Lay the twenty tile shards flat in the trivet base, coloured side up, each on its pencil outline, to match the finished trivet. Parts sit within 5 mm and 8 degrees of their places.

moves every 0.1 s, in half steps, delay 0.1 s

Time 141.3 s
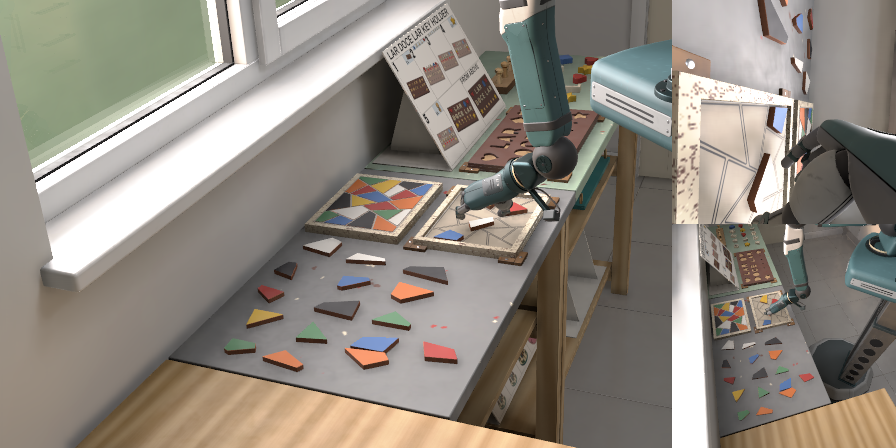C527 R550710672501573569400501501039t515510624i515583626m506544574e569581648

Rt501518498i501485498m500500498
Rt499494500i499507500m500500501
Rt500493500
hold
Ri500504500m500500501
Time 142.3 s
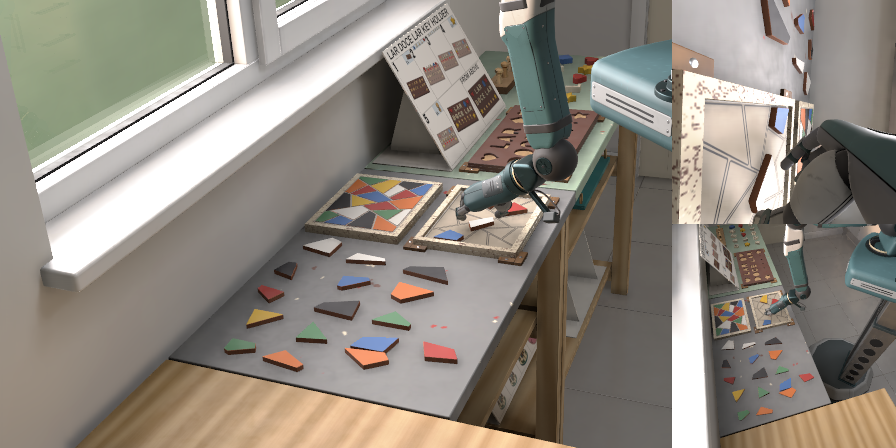C527 R549711672501572569400501500034t515513624i515581625m506544574e569582647

R502508499
R500506500
R500506500
R500504500
R500504500
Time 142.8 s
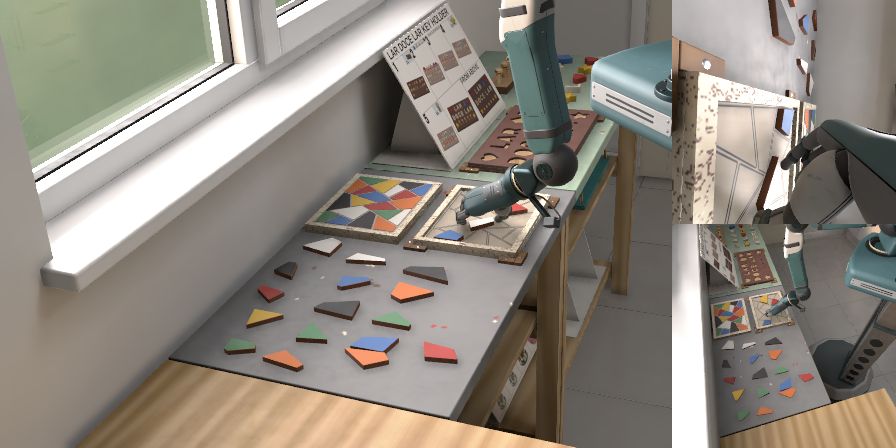C527 R549713672500572569400501500034t515513624i515581625m506544574e568584647

hold
R500502500
R500502500
Rt500506500i500495500
hold
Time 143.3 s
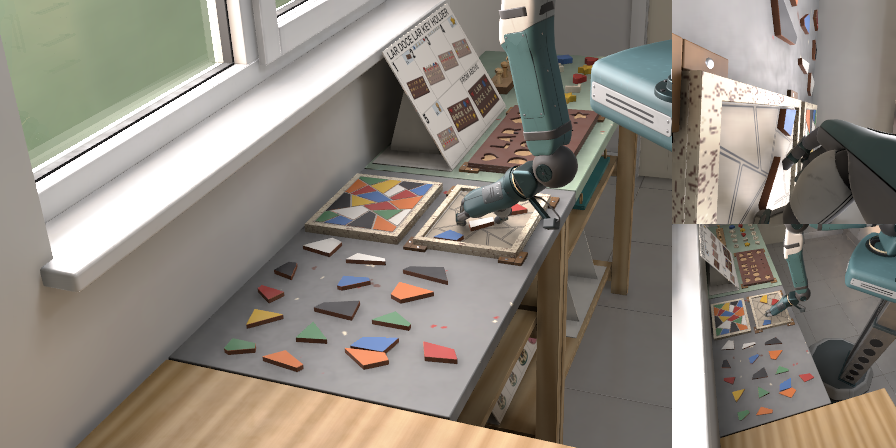C527 R549713672500572570400501500034t515513624i515581625m506544574e568585647

R500500500t500506500i500495500
Rt500504500i500495500
Rt500502500i500497500m500500499
Rm500500497
hold
Rt501504500i501496500m500500497
Rm500500498
hold
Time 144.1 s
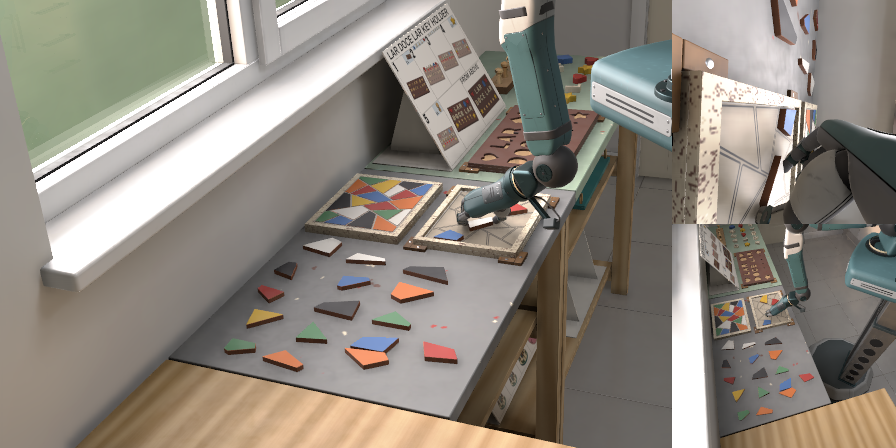C527 R549713672500572569400501500028t515517625i515577626m506544571e568585647

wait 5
R500500500492506499500
R500498503484510500500
R500498503480514501500
R498498504477516501500
R498498504476518503500
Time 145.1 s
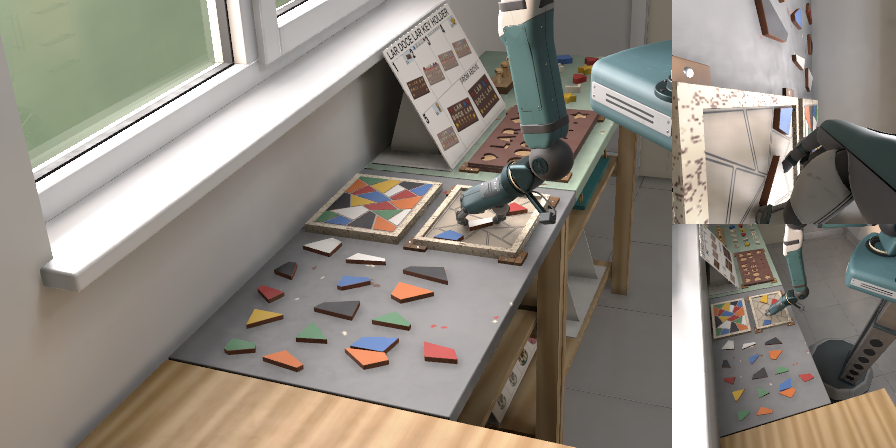C527 R549713672504578562400500506028t515517625i515577626m506544570e569582648

R500498506477520504500
R501498504477522504500
R501498504477522504500
R501498504478524506500
R501498504480524507500
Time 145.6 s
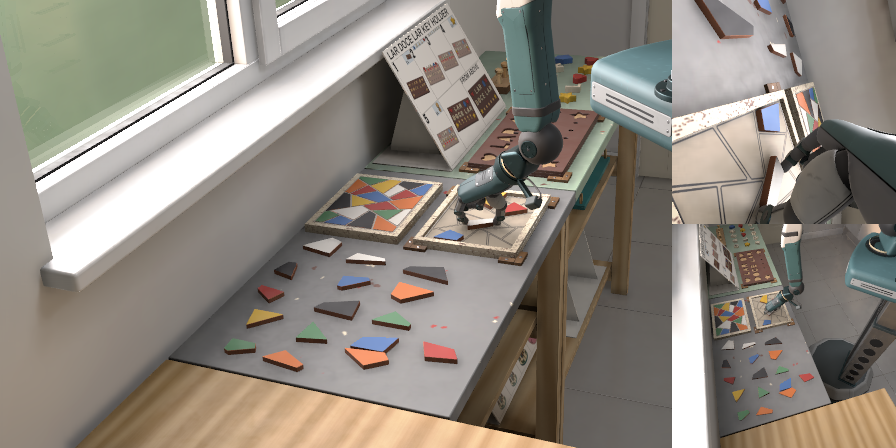C527 R549713672511590542403500525028t515517625i515577626m506544570e570575649

R501500504480524507500
R501500502481524509500
R501500502482524507500
R503500503484524509500
R503500503485526510500
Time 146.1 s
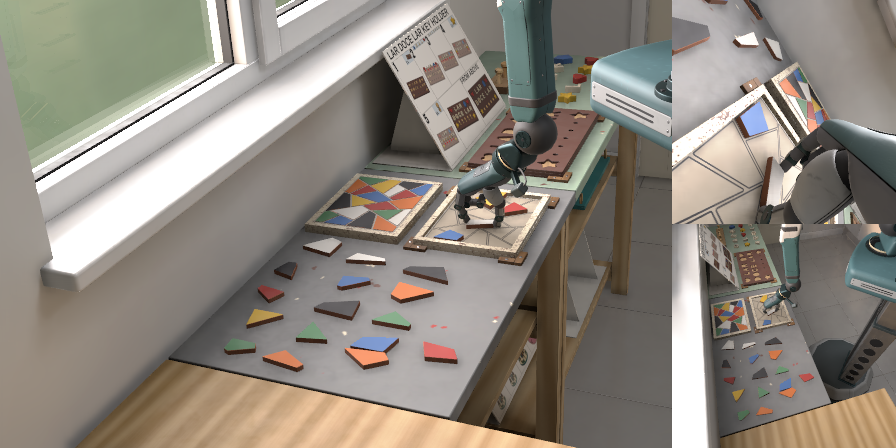C527 R550713672511597522411500546028t515517625i515577626m506544570e572573650

R503500503484526512500
R503500503485526510500
R503500503486526512500
R504500502486526512500
R504500502488526513500
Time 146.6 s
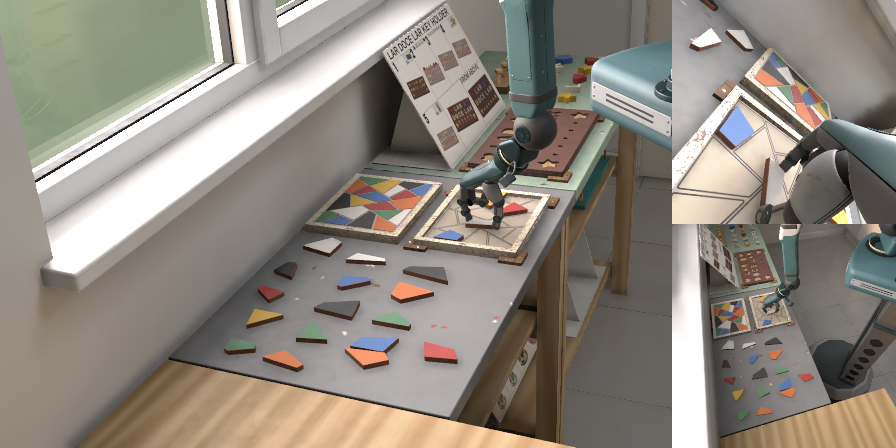C527 R550713672504600505425500567028t515517625i515577626m506544570e573572651

R504500502488526513500
R506500500488526513500
R506500500489526515500
R506500500490526516500
R506502500490526516500
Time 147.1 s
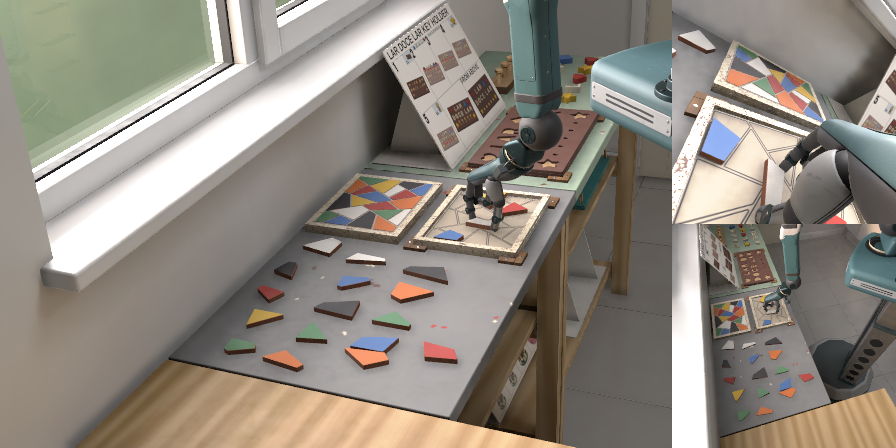C527 R551713671491599494444500583028t515517625i515577626m506544570e575573652

R506502500490524516500
R504500499492524518500
R503500500493524519500
R504502502493524519500
R506502500493524519500
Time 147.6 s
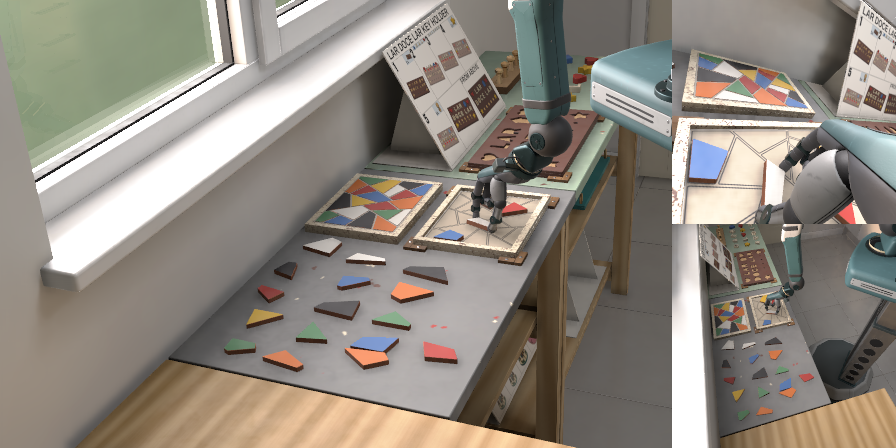C527 R551712671473596490466500594028t515517625i515577626m506544570e576575654

R506502500494522521500
R506502500496522522500
R506502500497522524500
R507502499497520524500
R504502499498518523500
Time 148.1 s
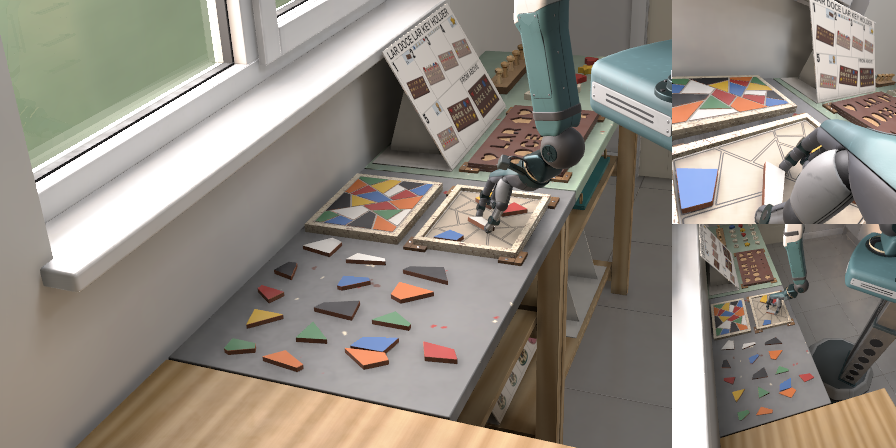C527 R552713671453588493487501599028t516517625i515577626m506544570e576581655

R504504499498516523500
R504502499500516521500t501504499i500496499m500500499
R503502497500512518500
R502502499499506511500
hold
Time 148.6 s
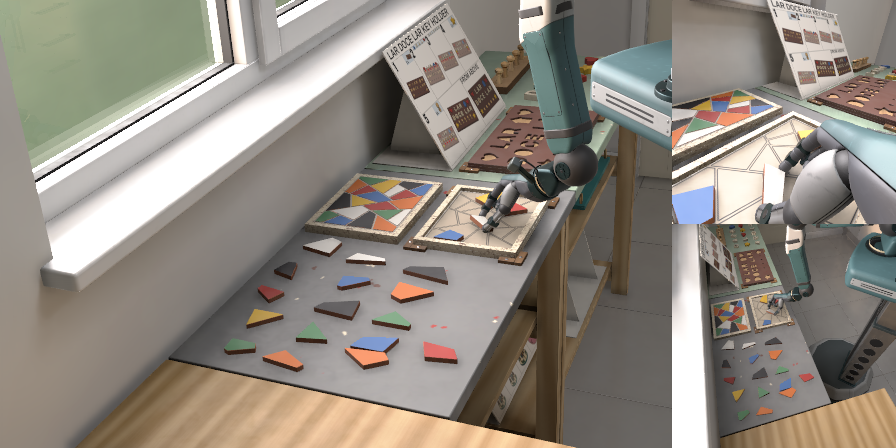C527 R552713671436576501502501600026t516519624i515575625m506544569e577588655

hold
R500500500500500500500t499504500i500497500
Rt499500501i499502501
Rt499493502i499511502m500500502
Rt500480501i500524500m500500503
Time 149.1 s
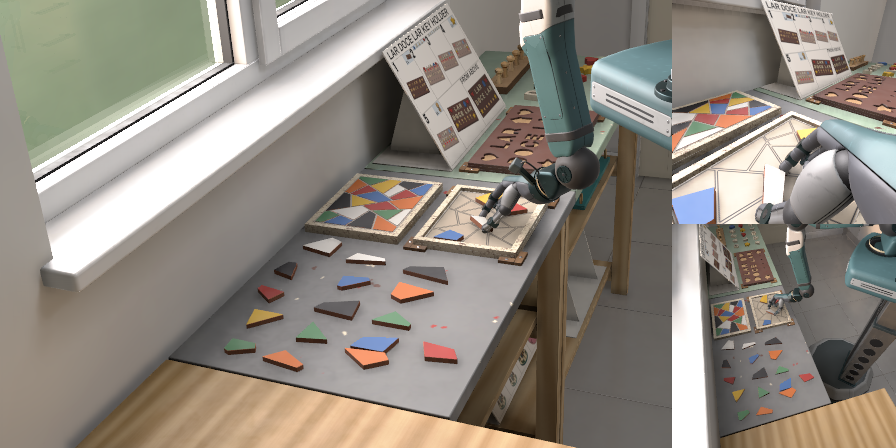C527 R552713671434575501503501600026t516518625i515576626m506544569e577589655

Rt500473499i501527498m500500505
Rt500477497i501518497
Rt500486497i501509497
R500498500i500504499
hold
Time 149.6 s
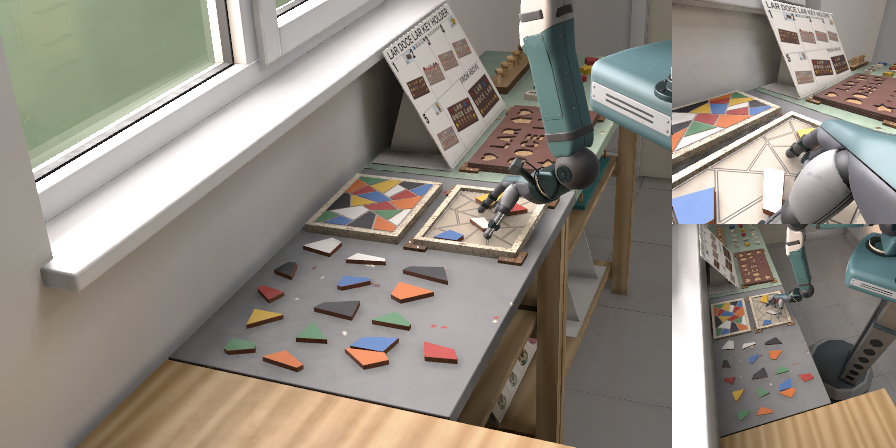C527 R552713671434575501503501600068t515490624i516603624m506544574e577589655

hold
hold
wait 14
R500494500
R500488500
R500486500
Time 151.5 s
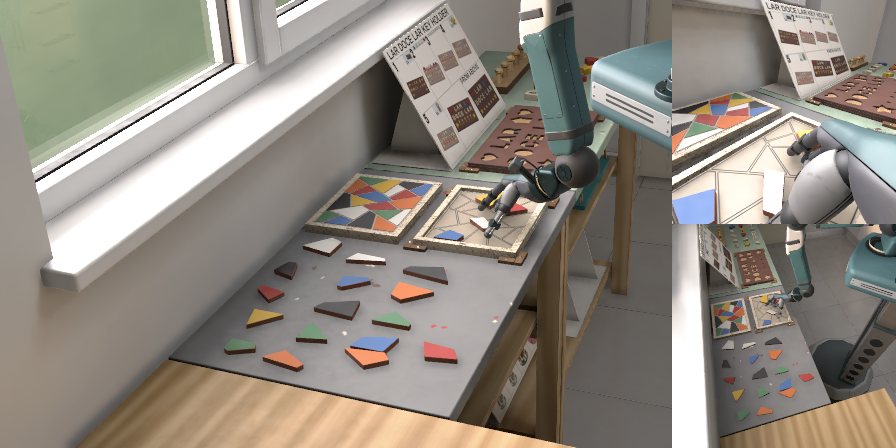C527 R552712671434575501503501600071t516488623i515606624m506544574e577588655

R500486500t500510501i500490502
R498490501500496494500t500516500i500483500
R497494503501490486500t500515498i500484498
R497496503502484477500t500512493i500488491
R495498504501480473500t500512485i500488483
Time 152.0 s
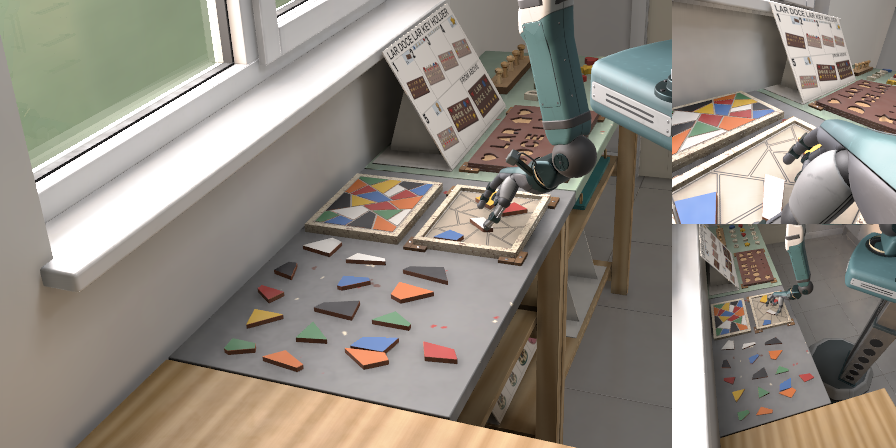C527 R552709671440580498498500600047t516504623i516588623m506544574e577583655

R494498502502478472500t500511485i501489485
R494498502503476473500t501512489i501490491
R495498504505476475500t500504497i500500501
R495498504505474475500t501510497i501494498m500500498
R494498502506474476500t500503499i500498499m499500500
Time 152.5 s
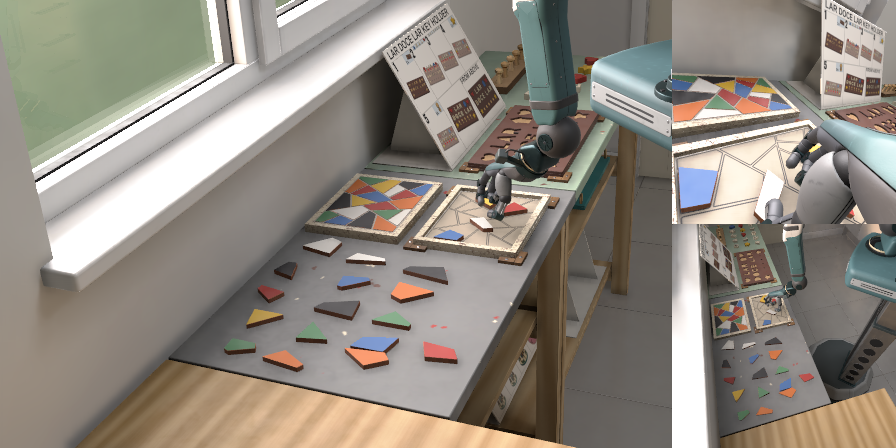C527 R551710672463593491477500597026t516519608i516576609m506544574e577575654

R496500501507474478500t501509497i502489495m500500498
R496500501509472479500t501500500i500499501m500500501
R496500501509472479500t500502499i501495499m501500500
R496500501510472481500t500509497i501491497m500500497
R494500500511470482500t499498501i499502501m500500501
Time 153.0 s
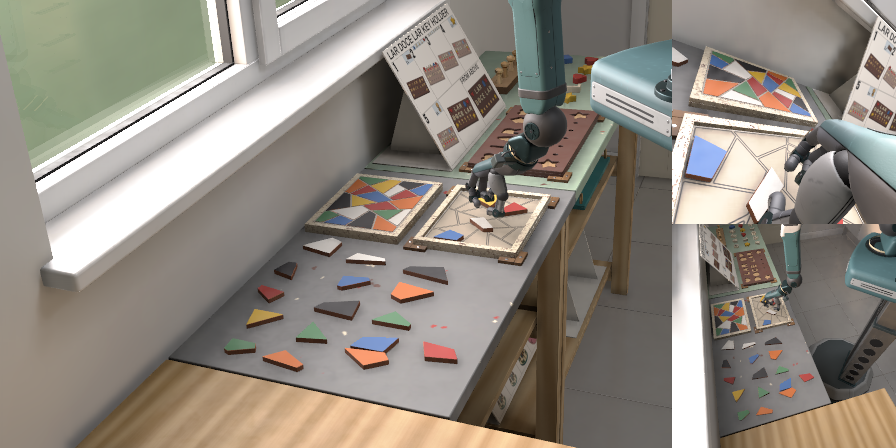C527 R551710673485599492452500588016t517525606i517568606m506544574e576571653

R494500500511470482500i499505502
R496500501512470484500m500500502
R497500500512470484500m500500501
R496502498514472485500
R496502498515472487500
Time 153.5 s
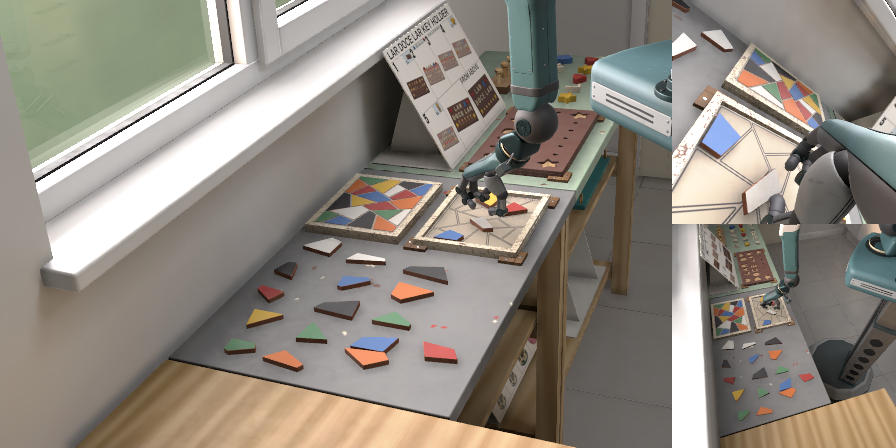C527 R550710673503600502430500571019t516523607i517571608m506543574e575569652

R497502497515470487500
R497502497516470488500
R499502498518472490500
R499502498518472490500
R499502498521472490500
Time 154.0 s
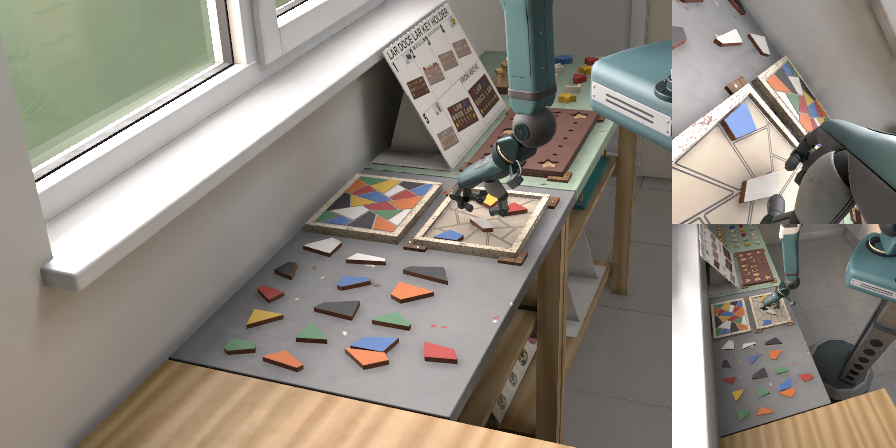C527 R550711673511597520413500549019t517523607i517571608m506543574e573570650

R499504498521472490500
R500504497522474492500
R500504497523474493500
R499506496524474495500
R500506497524476495500
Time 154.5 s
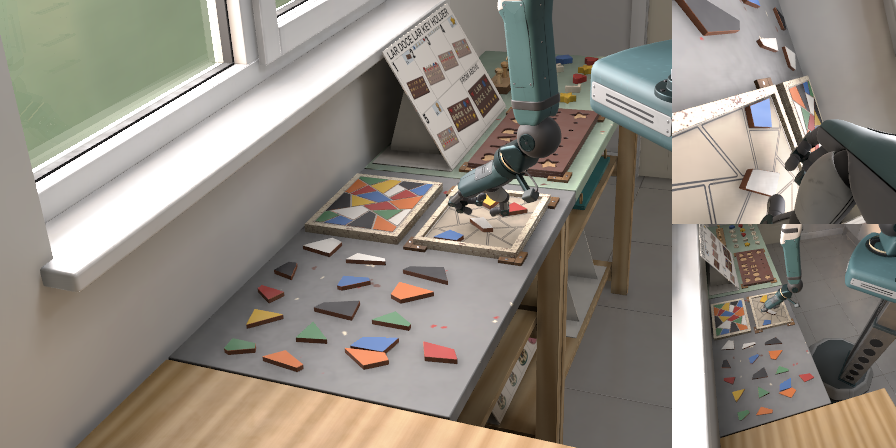C527 R550711674511590543403500525019t516523607i517571608m506543574e571574649

R500506500527478495500
R500506500529478496500
R500508497527480498500
R500508497524484500500
R502506499518488500500
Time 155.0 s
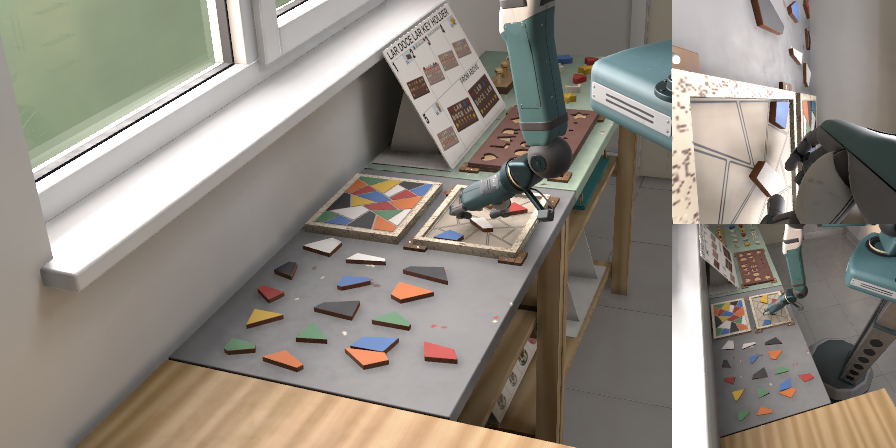C527 R549713674503576565400500505019t516523607i517571608m506543574e570582649

R500502500510494499500
hold
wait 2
R502502499503498500500
R500506497506496500500
R500510497506496500500
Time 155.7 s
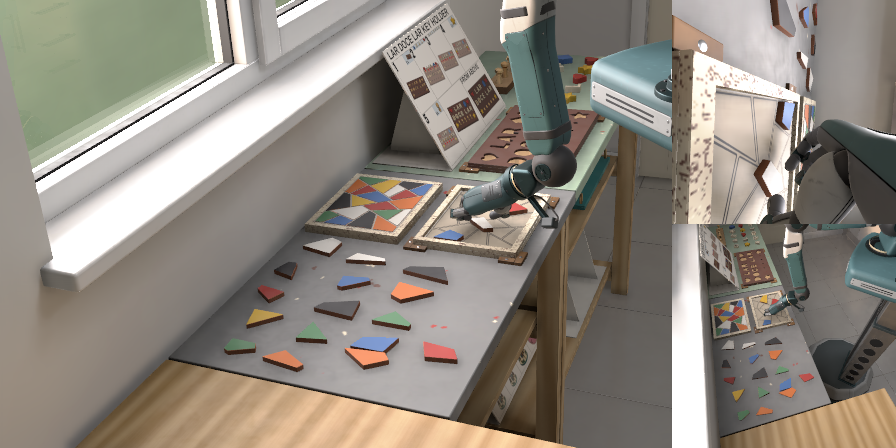C527 R549713674500571571400500501019t516523607i517571608m506543574e569586648

R500510500
R502508499
R500506500
R500504500
R500504500
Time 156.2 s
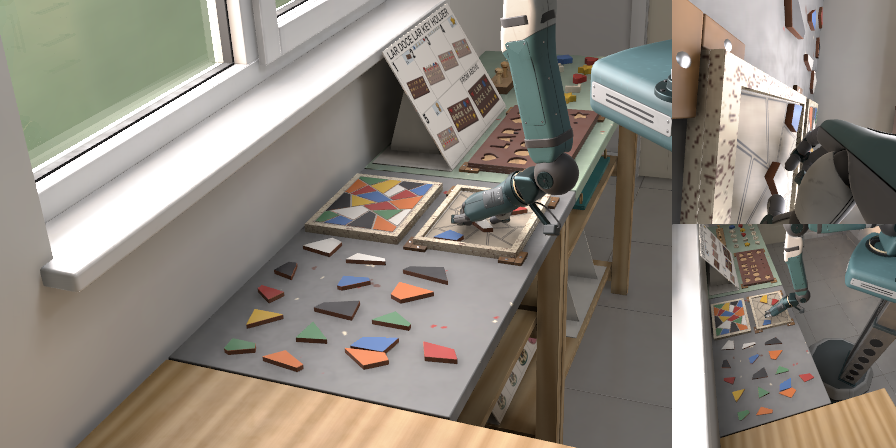C527 R549715674499569573400500499019t516523607i517571608m506543574e569589648

hold
R500502500
R500502500
R500502500
R500500500t501500500
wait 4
Rt501500499
Rt501505500i501495500
hold
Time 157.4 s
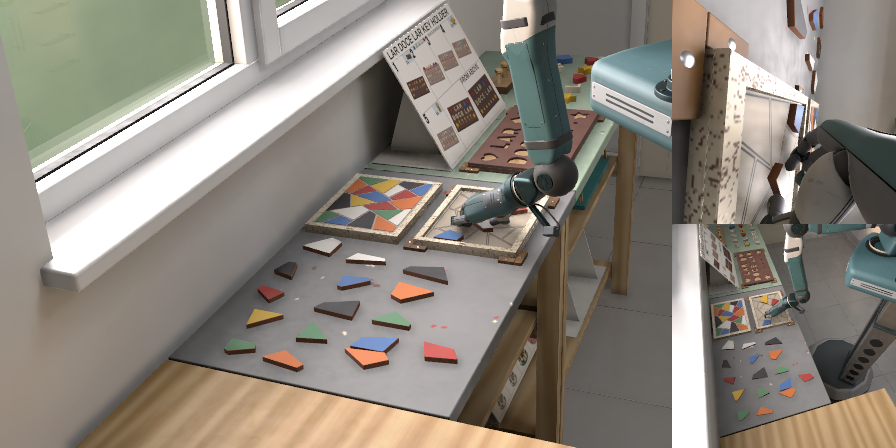C527 R549716674499569572400500499019t517523606i517571608m506543574e569589648

hold
Ri500495500
Ri500495500
Rt500502500i500495500
Rt500499500i500499500
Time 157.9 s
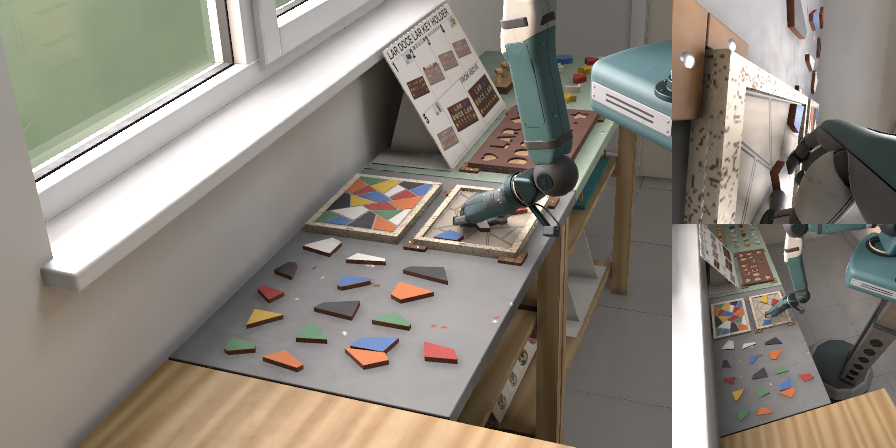C527 R549716674499569572400500499011t517527607i518564608m506543574e569589648

Rt500501499i500498499m500500499
Rm500500497
Rt501502499
Ri500497499m500500497
Rm500500497
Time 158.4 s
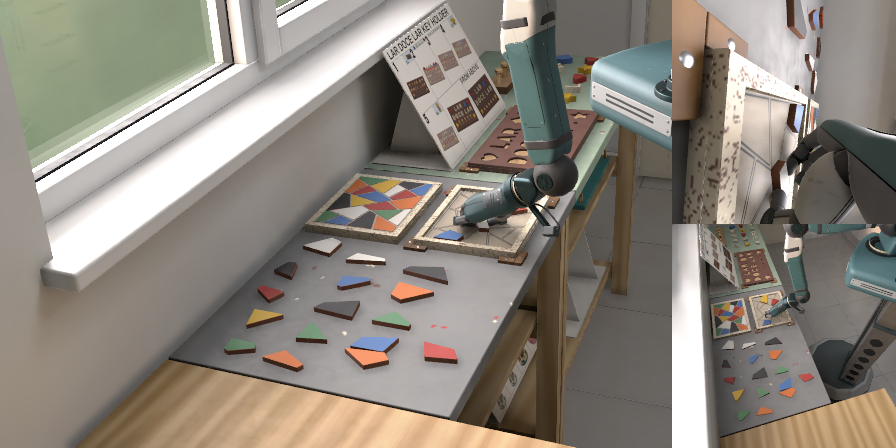C527 R549716674499569572400500499010t517528606i518563608m506543572e569589648

Rt500501500m500500497
hold
hold
R501502502494504500500
R501500502489508499500i501496498m500500499
